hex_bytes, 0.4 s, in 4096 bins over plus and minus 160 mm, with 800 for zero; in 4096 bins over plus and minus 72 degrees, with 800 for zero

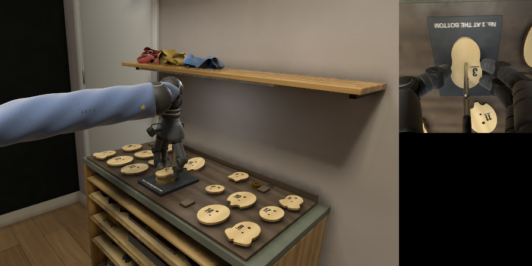R -82 381 871, 1 100 1, -65 0 76, 46, tips 0 -35 176, 15 34 178, -15 35 178. Base. Camera 441, 1 28 96, 100 -4 0

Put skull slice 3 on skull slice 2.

8047FE876800800800CB3800800800800800800800800800800800800
